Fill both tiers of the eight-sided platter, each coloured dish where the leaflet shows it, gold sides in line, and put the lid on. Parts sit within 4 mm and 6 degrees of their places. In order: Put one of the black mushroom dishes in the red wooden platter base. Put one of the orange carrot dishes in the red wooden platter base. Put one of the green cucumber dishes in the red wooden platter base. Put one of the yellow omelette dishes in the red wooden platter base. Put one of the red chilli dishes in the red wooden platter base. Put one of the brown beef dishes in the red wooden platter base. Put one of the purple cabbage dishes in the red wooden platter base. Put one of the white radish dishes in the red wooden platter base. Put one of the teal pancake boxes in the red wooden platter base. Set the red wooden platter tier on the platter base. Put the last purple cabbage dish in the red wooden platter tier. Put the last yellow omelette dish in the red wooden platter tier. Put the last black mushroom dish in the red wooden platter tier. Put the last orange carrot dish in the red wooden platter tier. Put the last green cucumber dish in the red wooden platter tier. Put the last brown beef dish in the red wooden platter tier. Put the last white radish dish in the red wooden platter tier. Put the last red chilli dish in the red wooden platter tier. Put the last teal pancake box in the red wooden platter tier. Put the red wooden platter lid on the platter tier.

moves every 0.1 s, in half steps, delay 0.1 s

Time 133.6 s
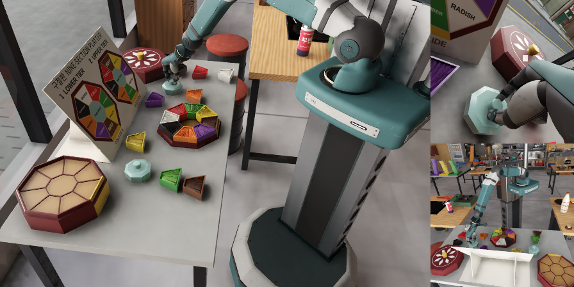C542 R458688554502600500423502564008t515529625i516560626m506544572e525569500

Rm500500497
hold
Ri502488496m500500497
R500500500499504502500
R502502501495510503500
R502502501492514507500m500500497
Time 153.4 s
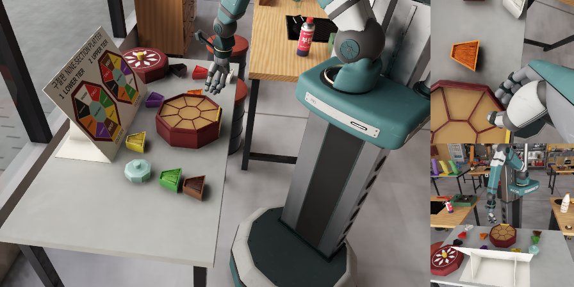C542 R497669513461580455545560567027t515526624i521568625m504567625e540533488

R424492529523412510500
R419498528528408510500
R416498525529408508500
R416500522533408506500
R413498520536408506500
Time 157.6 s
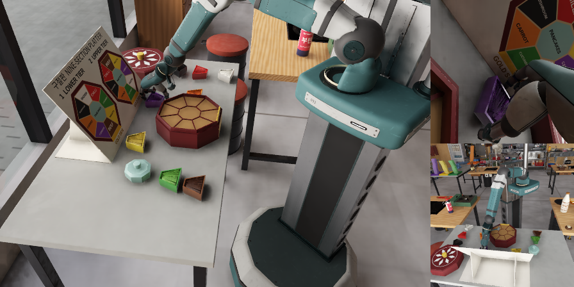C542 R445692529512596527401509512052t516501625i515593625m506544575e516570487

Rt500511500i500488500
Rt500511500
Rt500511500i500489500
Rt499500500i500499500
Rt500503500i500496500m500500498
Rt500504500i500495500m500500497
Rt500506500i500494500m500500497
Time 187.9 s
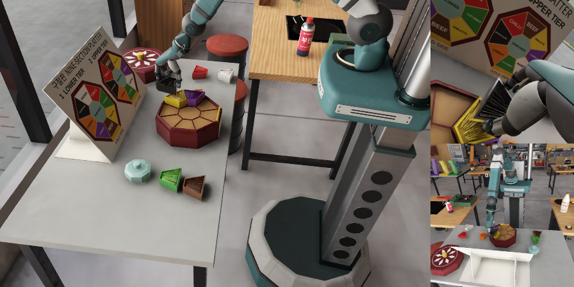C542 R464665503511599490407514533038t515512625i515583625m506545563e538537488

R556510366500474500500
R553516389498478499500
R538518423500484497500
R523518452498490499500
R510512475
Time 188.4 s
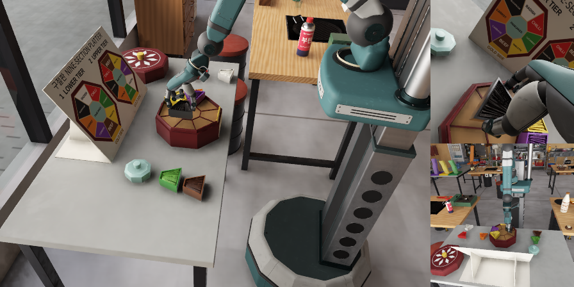C542 R477667476513599493402514514038t515512625i515583625m506545563e540534477

R503504490500498500500
hold
hold
R503510500
R504522501
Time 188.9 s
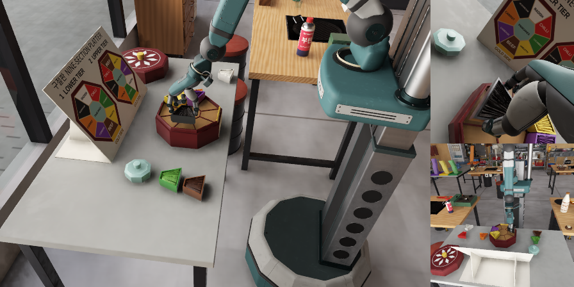C542 R478669474513599493402514512038t515512625i515583625m506545563e539534477

R504528501502498501500
R503526500
R503524500
R500522500t501509499i501490499
Rt500503500i500497500
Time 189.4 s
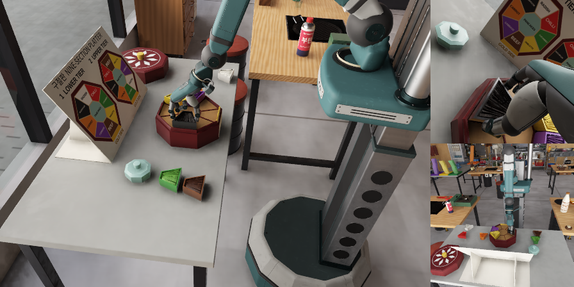C542 R479675474512599494402513511038t515512625i515583625m506545563e536538477

R500504500t500499500i500501500
Rt500497500i500504500
Rt500495500i500505500
Rt500493500i500506500m500499505
Rt500495500i500503500m500498507
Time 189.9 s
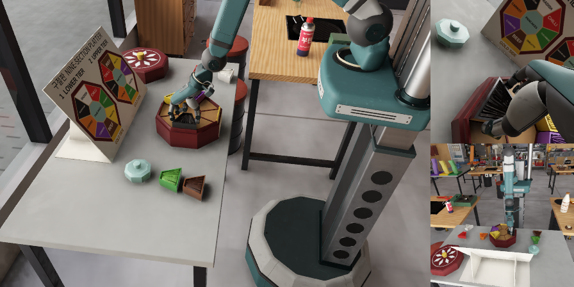C542 R478677474512599494401513511043t515508624i515587625m506545563e535540477

Rm500498508
Rm500500506
Rm500501504
hold
hold
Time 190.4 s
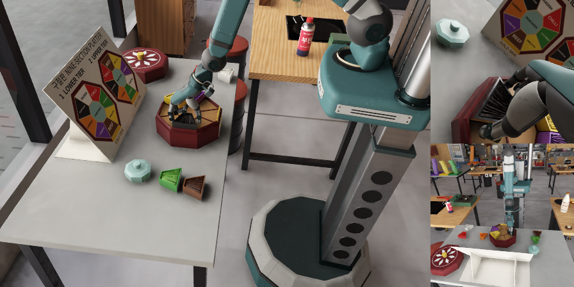C542 R478677474512599494401513511048t515503624i515590625m506543573e535540477

R500484523504498501500m500500501
R502468552507496501500t500497500i500503500
R507454590514494498500
R514452621520492498500
R516458641522490497500
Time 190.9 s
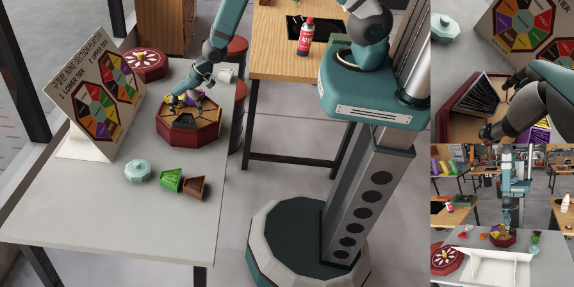C542 R479671484512599500401512510052t515502624i515592625m506544574e538536481

R517472646524488496500
R518490650525488494500
R522510648523488493500
R521532631521490493500
R515550606515492494500
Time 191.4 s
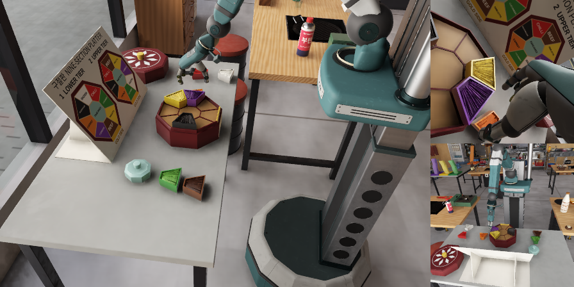C542 R483666521515597521401515502053t515501624i515593625m506544574e544533497

R499560568508496496500
R484562539504498498500
R482552519
R488538508
R495520503
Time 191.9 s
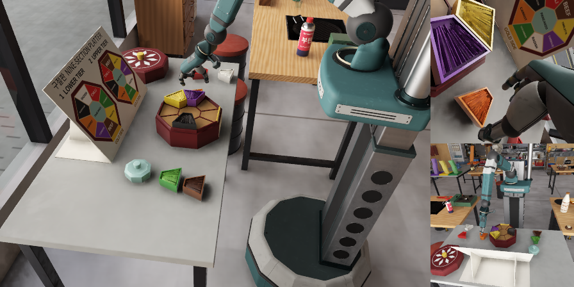C542 R482680538518594529402518500053t515501624i515593625m506544574e538546507

hold
hold
hold
R498518499
R498536499
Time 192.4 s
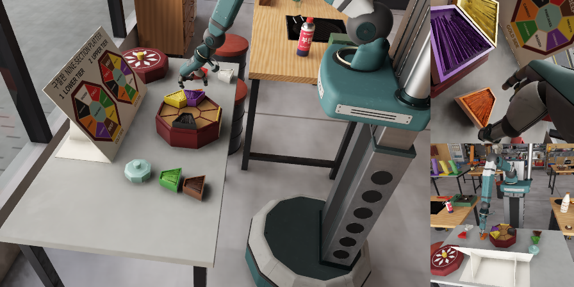C542 R481682538517594529402518500053t515501624i515593625m506544574e537548508

R500546500
R500542500
R501532498
R501522498
R500512500
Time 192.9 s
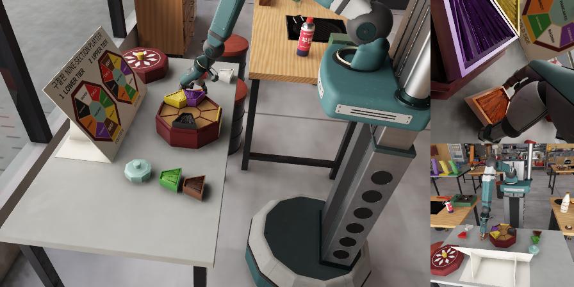C542 R481693538517594529402518500053t515501624i515593625m506544574e533557510

R500504500
hold
Rt500505500i500494500
Rt500511500i500488500
Rt500511500i500488500
Rt500511500i500490500
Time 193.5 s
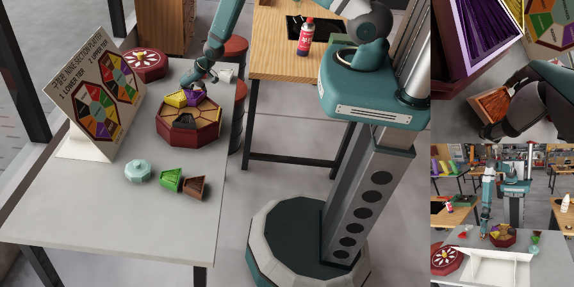C542 R481693538517594529402518500045t515505625i515587625m506544574e533558510

Rt500499500i500499500
Rt500503500i501495500m500500498
Rt500504500i501494500m500500497
Rt501506500i501493500m500500497
Rt501507500m500500497
Rm500500497
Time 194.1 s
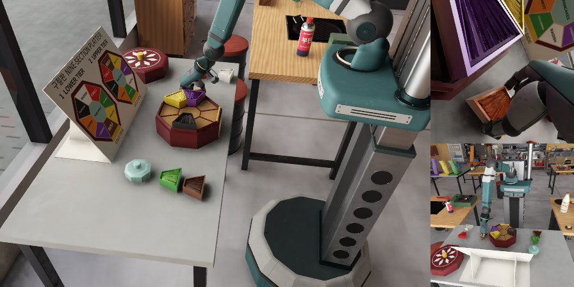C542 R481693538517594529402518500039t515509625i515581626m506544571e533558510

Rm500500497
R500500500499502502500m500500497
R499500502492514501500
R499500504483528502500m500500497
R499500507478542503500
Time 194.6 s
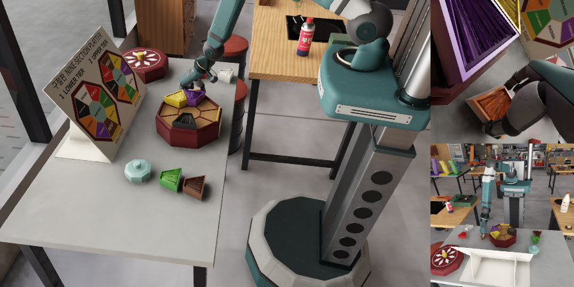C542 R481693538518595524402517506039t515509625i515581626m506544567e533558510

R501500508473550504500
R502500507474554507500
R502500507474558510500
R504500508474560513500
R507502508475560516500
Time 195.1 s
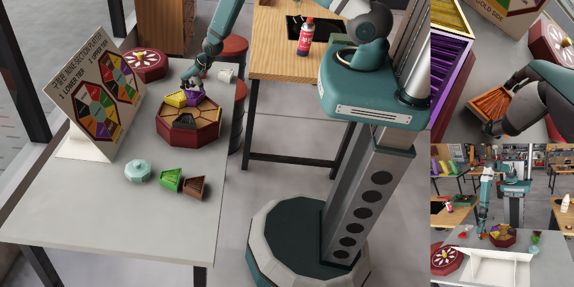C542 R481693539516598493413517547038t515510625i515581626m506544565e534558512

R508502506478560518500
R509502505478558521500
R508502503480558525500
R509504502479560529500
R510504500480558535500
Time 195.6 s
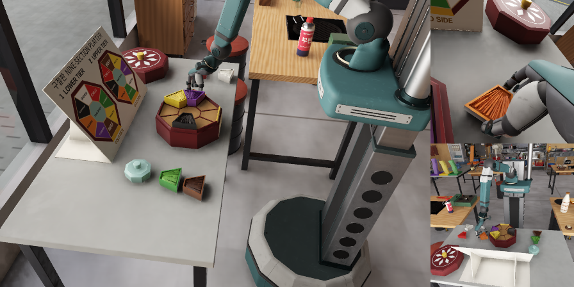C542 R482694539481594470450517585038t515510625i515581626m506544565e536558515

R511506499482554539500
R511506499486546540500
R511502499489536537500
R506486499493522525500
R501466498
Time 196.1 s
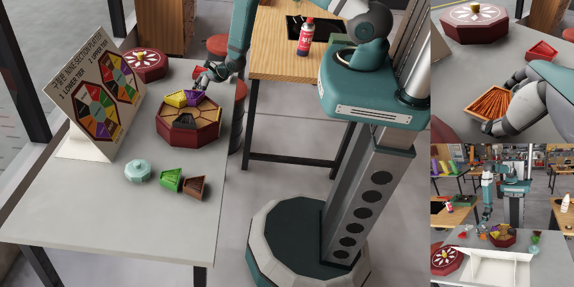C542 R483693539445579473478517596038t515510625i515582626m506544565e535562517

R499436502
R501416498
R498404486501496498500
R496402463500490497500
R495404417502480494500
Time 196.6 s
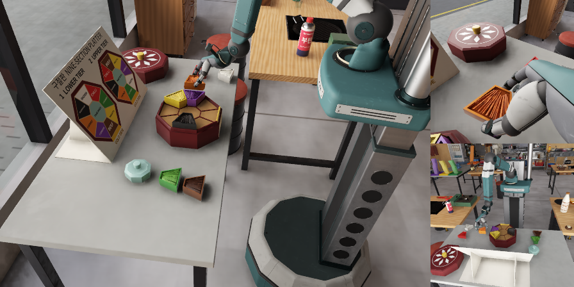C542 R483674537443578473477517596038t515510625i515582626m506544565e541548513

R498414371503468492500
R505442343503460490500
R513474336504458488500
R522508338504456488500
R529528352505458491500
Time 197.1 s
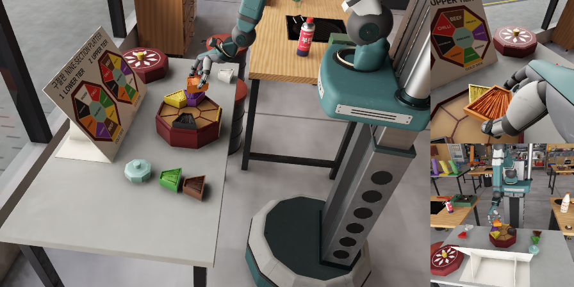C542 R486659503460583461451517586038t515510625i515582626m506544565e548529494

R529534380503466492500
R523532413501476496500
R513520452500486497500
R505508478
hold
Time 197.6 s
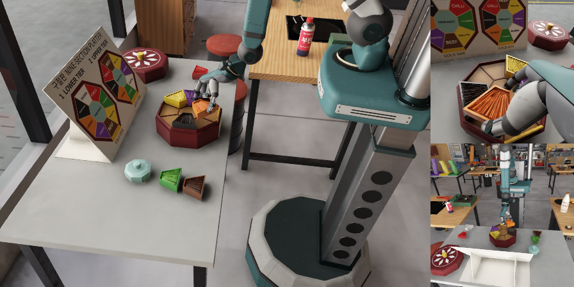C542 R492666481473586456434517573038t515510625i515582626m506544565e543531483

hold
hold
hold
R500502500498504506500
R500506500494508511500
R500510500
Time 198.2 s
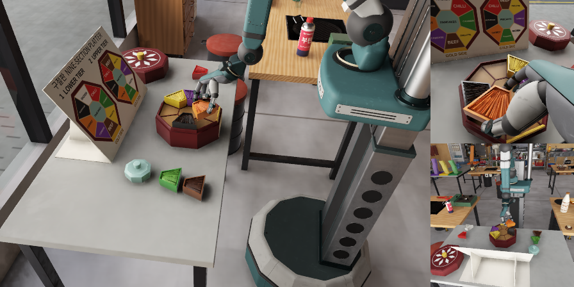C542 R492666480472585455434517573038t515510625i515582626m506544565e542531483

R500514500
R500518500
R500526500
R500530500
R500530500
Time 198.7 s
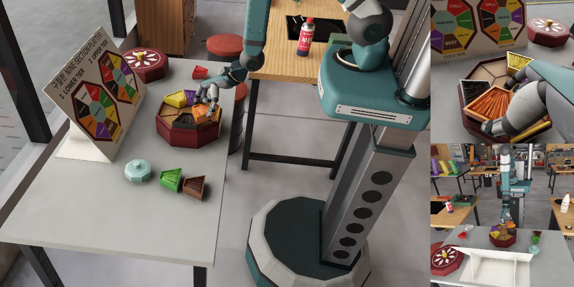C542 R492671480468583455436516575038t515510625i515582626m506544565e537538483

R500526500
R500522500t501504500i500495500
Rt500501500i500498500
Rt500499500i500501500
R502500501t500497500i500504500
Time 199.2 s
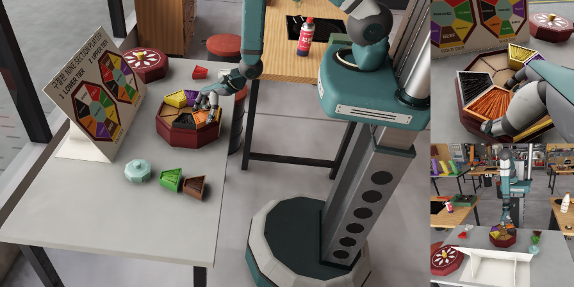C542 R492677480468583455436516575039t516509625i515582626m506544565e534542484

Rt500496500i500505500
hold
R500500500t500499500i500503500m500500503
Ri500502500m500500506
Rt499500500m500500506
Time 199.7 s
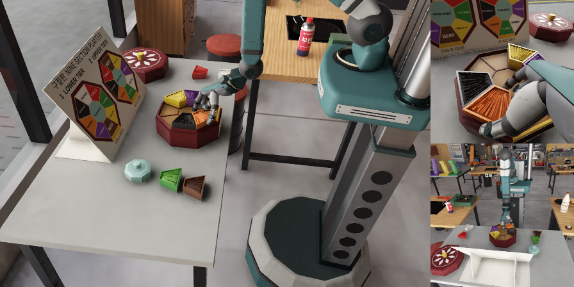C542 R492677480468583455436516575045t516506625i515587626m506544566e534542484

Rm500500506
Rt500499500
hold
Rm500500501
R500498500
R500484500
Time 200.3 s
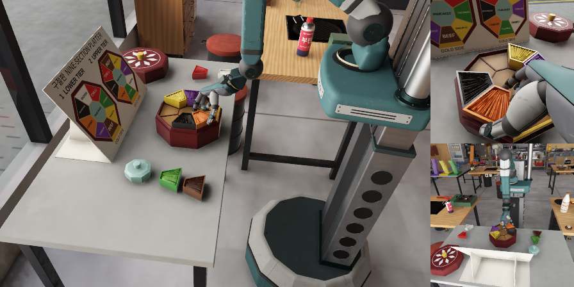C542 R492677480468583455436516575046t515505625i515588626m506543574e534542484

R498466499
R492450491503494500500
R482446475507484495500t500495500i500505500
R457458438516464490500
R433478401524442486500
